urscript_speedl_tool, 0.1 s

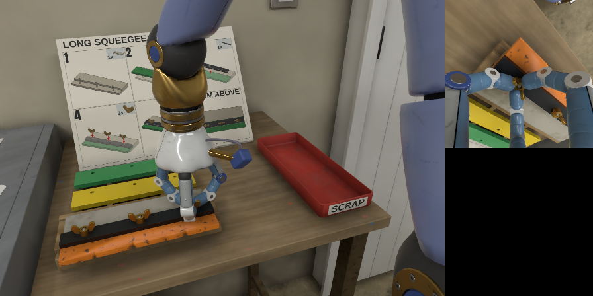R -59 330 420, 0 100 0, -84 0 -54, 10, tips 0 -14 130, 12 6 132, -11 3 130. Base. Camera 381, -1 46 89, 100 2 0

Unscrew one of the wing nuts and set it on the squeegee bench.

speedl(in_tool([0.007, 0.004, 0.000, 0.00, 0.01, -2.09]), a=5)
rq_move(255)
set_thumb([0.000, 0.000, 0.000])
set_index([0.000, 0.000, 0.000])
set_middle([0.000, 0.000, 0.000])
set_base([0.000, 0.000, 0.00])
